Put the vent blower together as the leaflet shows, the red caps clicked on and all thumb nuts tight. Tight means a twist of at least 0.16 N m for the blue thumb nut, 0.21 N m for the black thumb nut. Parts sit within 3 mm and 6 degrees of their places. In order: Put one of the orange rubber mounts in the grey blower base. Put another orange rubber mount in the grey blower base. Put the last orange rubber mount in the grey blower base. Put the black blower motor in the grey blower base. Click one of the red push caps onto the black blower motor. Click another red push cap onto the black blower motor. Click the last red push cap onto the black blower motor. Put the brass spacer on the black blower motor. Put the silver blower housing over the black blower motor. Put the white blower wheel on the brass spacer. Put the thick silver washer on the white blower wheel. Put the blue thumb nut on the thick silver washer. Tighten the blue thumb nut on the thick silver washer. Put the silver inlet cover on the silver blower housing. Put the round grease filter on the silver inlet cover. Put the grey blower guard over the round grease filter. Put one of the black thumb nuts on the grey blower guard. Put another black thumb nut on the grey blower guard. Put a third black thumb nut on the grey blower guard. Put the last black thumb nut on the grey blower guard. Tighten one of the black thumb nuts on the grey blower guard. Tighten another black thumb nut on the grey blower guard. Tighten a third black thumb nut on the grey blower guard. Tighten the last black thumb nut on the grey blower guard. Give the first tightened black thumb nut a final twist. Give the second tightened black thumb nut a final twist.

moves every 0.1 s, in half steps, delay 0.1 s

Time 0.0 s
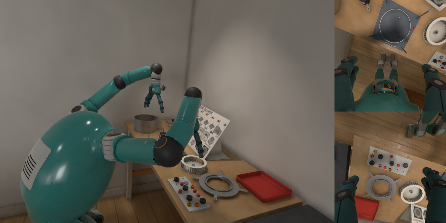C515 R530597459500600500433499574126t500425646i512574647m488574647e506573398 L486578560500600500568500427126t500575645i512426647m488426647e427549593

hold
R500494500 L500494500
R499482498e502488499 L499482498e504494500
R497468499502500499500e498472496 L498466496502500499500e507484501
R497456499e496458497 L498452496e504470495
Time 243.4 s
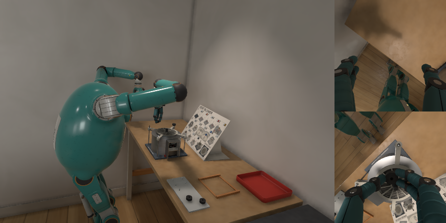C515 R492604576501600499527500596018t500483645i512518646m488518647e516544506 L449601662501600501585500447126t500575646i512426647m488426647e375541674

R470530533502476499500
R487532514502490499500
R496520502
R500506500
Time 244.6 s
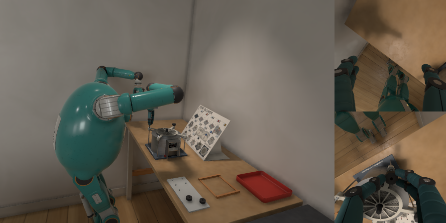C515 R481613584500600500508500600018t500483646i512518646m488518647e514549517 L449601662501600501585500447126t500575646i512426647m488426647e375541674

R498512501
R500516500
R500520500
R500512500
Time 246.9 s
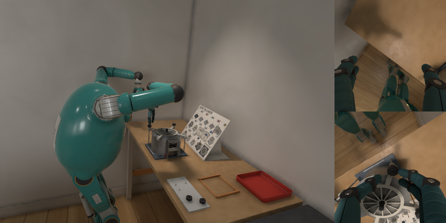C515 R483609582501600500511500599033t500474646i512524646m488524647e515547516 L449601662501600501585500447126t500575646i512426647m488426647e375541674

R564482431500530500500
R571494416498532501500
R574502408498532501500e509498390
R572510404500532500500e500500386
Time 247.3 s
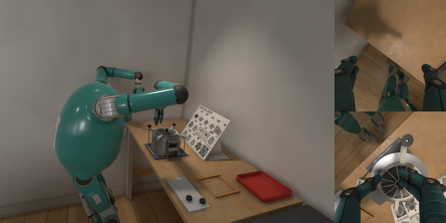C515 R497606566500600500532500595033t500474646i512524646m488524647e518545498 L449601662501600501585500447126t500575646i512426647m488426647e375541674

R568514404500532500500e492504389
R564518402500532500500e484506391
R562522398498532501500
R558520398497530499500
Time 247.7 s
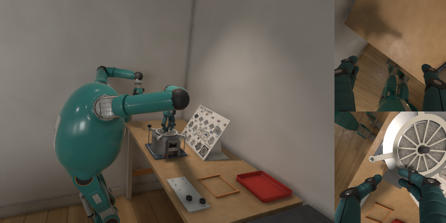C515 R513610542500600500557500582033t500474646i512524646m488524647e515546467 L449601662501600501585500447126t500575646i512426647m488426647e375541674

R552524397499530498500
R547526395500530500500
R545526391500530500500
R541528391499530498500
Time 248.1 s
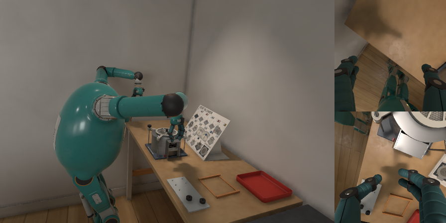C515 R524615518500600500574500567033t500474646i512524646m488524647e505548446 L449601662501600501585500447126t500575646i512426647m488426647e375541674

R536530391497530499500
R532532391498530501500
R526532390500530500500
R522534390500530500500
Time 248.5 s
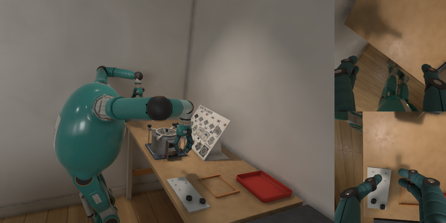C515 R530621497500600500586500551033t500474646i512524646m488524647e496548434 L449601662501600501585500447126t500575646i512426647m488426647e375541674

R519534389499530498500
R517536388499530498500
R512538388500530500500
R507538391500530500500
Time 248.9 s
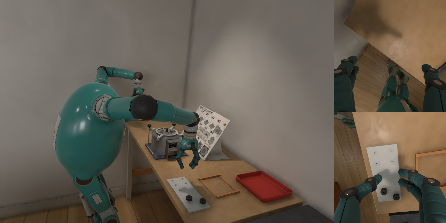C515 R534630469500600500596500527033t500474646i512524646m488524647e481546423 L449601662501600501585500447126t500575646i512426647m488426647e375541674

R503540397500530500500
R503538413499526498500
R500536430497524499500
R499530455498516501500
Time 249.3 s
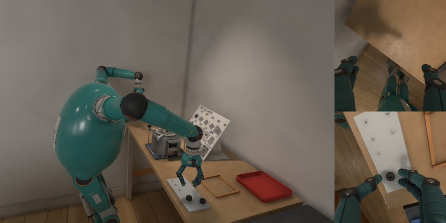C515 R534637451501600499600500509033t500474646i512524646m488524647e476544420 L449601662501600501585500447126t500575646i512426647m488426647e375541674

R500528478500508500500
R501516493
R499506498
hold
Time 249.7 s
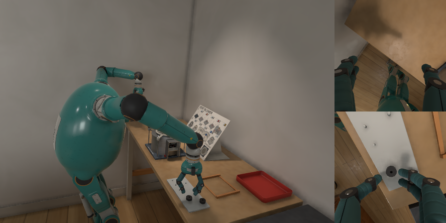C515 R534642446500600499600500503033t500474646i512524646m488524647e475545420 L449601662501600501585500447126t500575646i512426647m488426647e375541674

hold
R501516502500514500500
R504532503500526500500
R502534504500518500500
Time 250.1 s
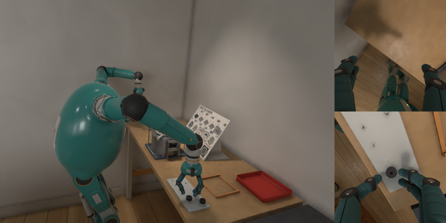C515 R534646446500600499600500493033t500474646i512524646m488524647e477546421 L449601662501600501585500447126t500575646i512426647m488426647e375541674

R501528502
R500516500
R500506500500500500500
hold
